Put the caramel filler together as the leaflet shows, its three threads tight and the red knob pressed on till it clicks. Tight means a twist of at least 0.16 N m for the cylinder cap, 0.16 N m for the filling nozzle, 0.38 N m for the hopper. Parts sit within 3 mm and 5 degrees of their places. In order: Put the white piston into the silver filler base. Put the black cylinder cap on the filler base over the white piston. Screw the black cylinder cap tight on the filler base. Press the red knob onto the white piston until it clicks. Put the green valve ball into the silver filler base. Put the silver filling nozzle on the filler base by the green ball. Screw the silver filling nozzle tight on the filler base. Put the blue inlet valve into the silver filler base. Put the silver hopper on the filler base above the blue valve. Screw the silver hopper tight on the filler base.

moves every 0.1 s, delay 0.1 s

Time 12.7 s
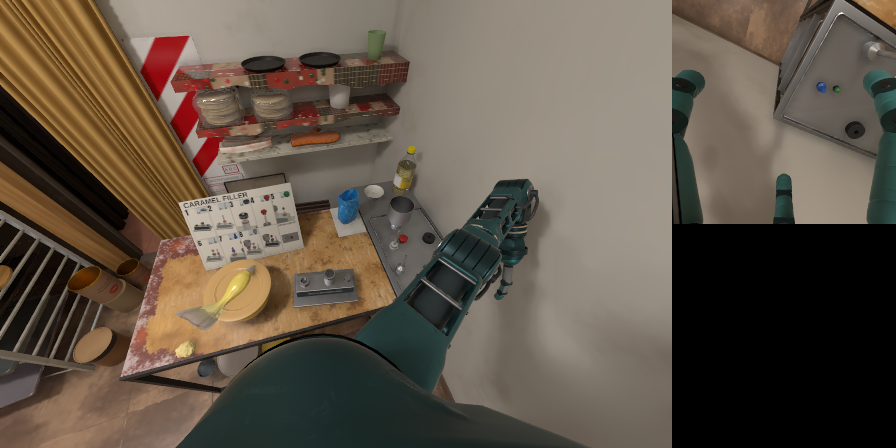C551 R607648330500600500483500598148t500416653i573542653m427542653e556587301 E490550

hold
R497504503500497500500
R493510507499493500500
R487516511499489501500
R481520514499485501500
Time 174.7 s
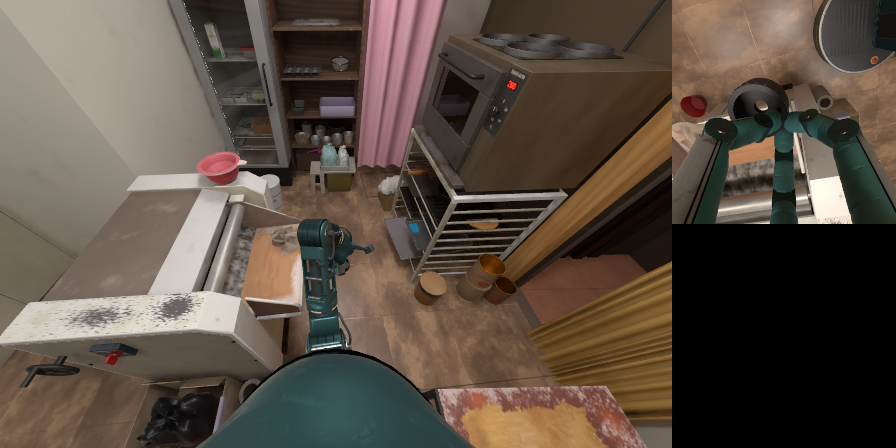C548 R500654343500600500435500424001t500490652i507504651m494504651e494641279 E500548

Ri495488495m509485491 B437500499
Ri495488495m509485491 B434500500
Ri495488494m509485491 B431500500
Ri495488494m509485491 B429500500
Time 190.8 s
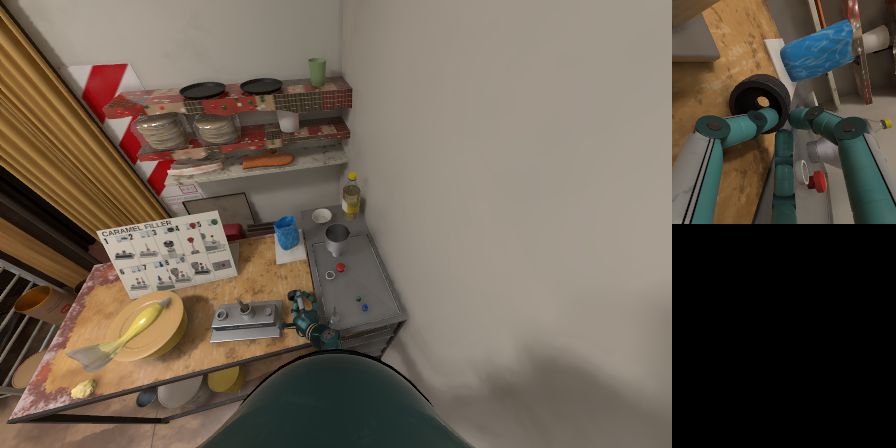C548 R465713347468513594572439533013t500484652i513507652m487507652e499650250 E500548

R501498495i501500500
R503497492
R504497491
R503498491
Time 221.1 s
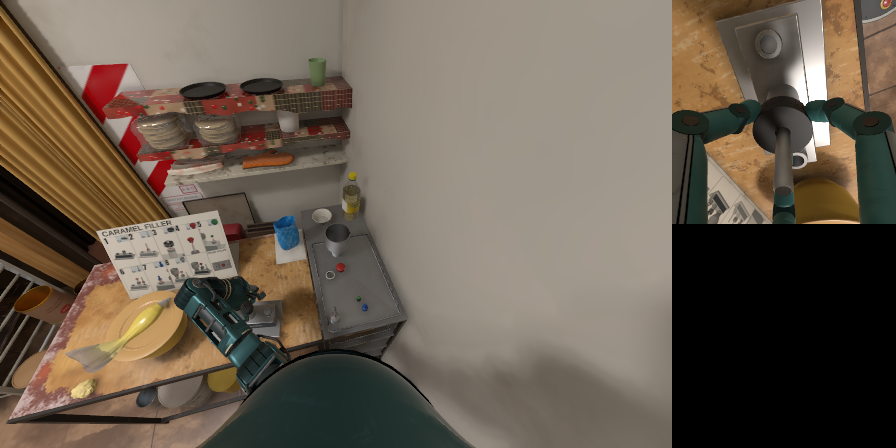C548 R421691326499600500424500435046t500468652i526515652m472516652e460635273 E500548

R500498501500531499500t500505498i494497498m506497498
Rt500499500i501500500m499500500
Rt500498500m499501500
Rt500498500i501501500m499501500
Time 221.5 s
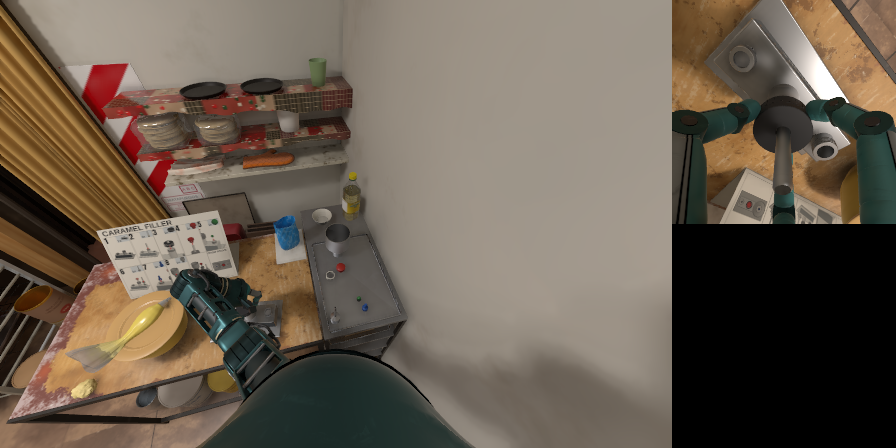C548 R421691326500600500409500458050t500466652i528516652m470517652e457631277 E500548

Rt500498500i501501500m498501500
Rt500496500i505503500m496502500
Rt500496500i506503500m496502500
hold
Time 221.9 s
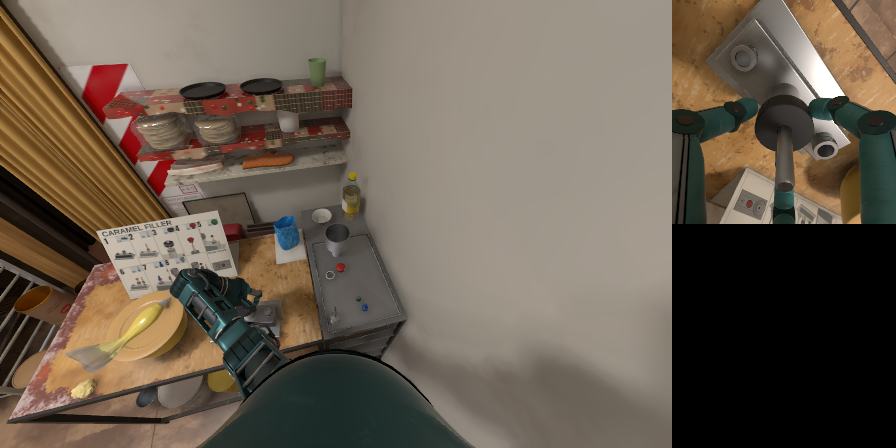C548 R421691326500600500409500458059t500462652i532519652m467519652e457631277 E500548

R500500499500488500500i502501500
R499500499500466500500
R499500500500451500500
R500500500500447500500
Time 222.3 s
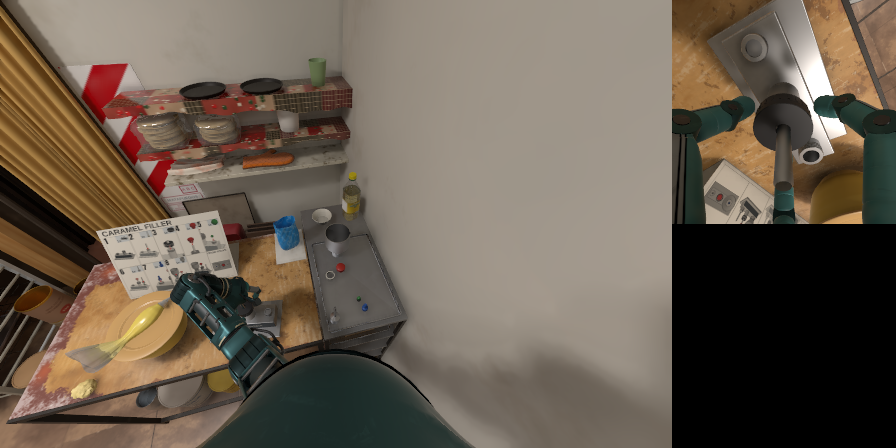C548 R420691326500600500436500423062t500461652i534520652m466520652e461636272 E500548

R501500500500446500500
R501500500500446501500
R501501500500446501500
R501501500500446500500
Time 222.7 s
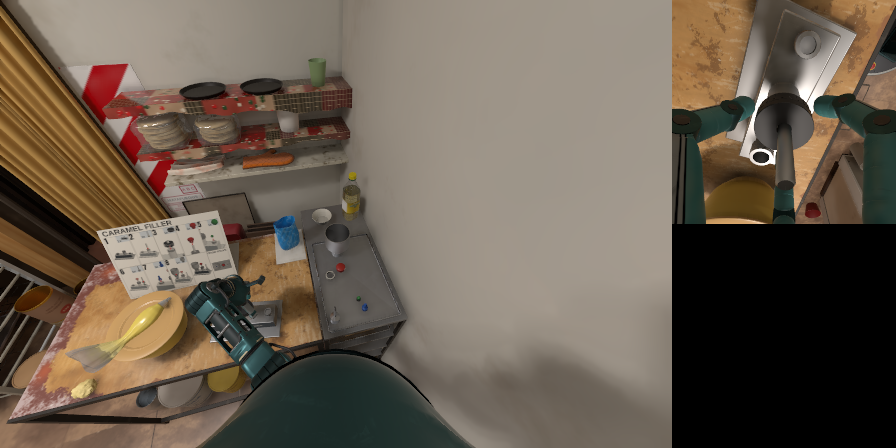C548 R420691326501600499522499403062t500461652i534520652m466520652e472643266 E500548

R500500500501458501500t500505500i495497500m504497500
R500500501501479501500t500511500i490494500m509495500
R500500500500507500500t500503499i496498499m504498499
R500501499499534500500t500508498i489494497m511494497
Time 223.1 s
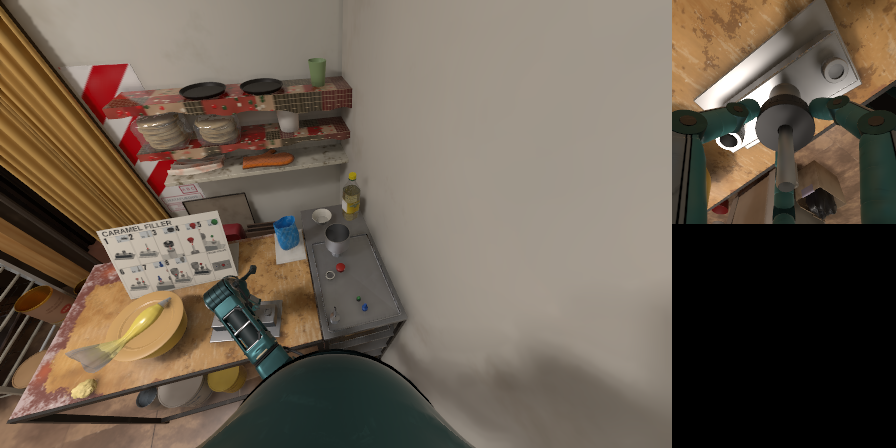C548 R420691326500600501543500410050t500467652i529517653m471517652e475644265 E500548

R500501499499550500500t500513495i481489492m518490493
R500500500500555500500t500518494i478487490m521488491
R500500500500555500500
R500500500500555499500
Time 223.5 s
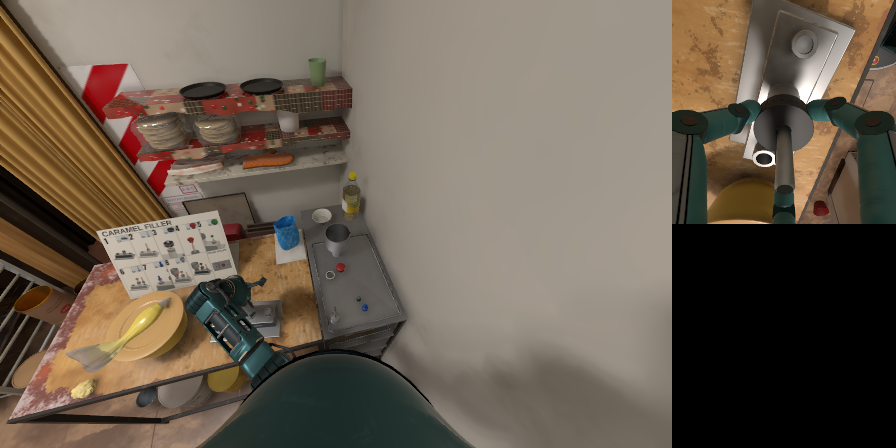C548 R421691326499600500457499410046t500468652i527516652m473516651e467640269 E500548

R500500500500555499500
R500500500500555499500
R500500500500542499500t500509497i489494496m510494496
R500500500500520499500t500499500i500500501m501500500
